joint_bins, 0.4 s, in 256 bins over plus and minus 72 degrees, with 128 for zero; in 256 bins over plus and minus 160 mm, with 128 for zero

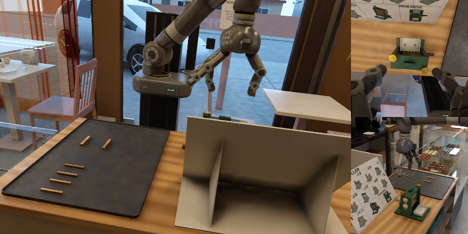R joints -74 40 -67 78 5 104 66, 548 328 268, -2 1 -100, 1 -100 -1, 96, tips 0 -60 176, 30 123 159, 0 59 178, -30 122 159. Torso joints 756. Base. Camera 1291 245 464, -91 -10 -39, -14 99 9

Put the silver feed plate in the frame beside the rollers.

121 124 124 132 127 125 131 162 128 127 127 128 131 125 128 128 128 128 129 126 128 128 128 128
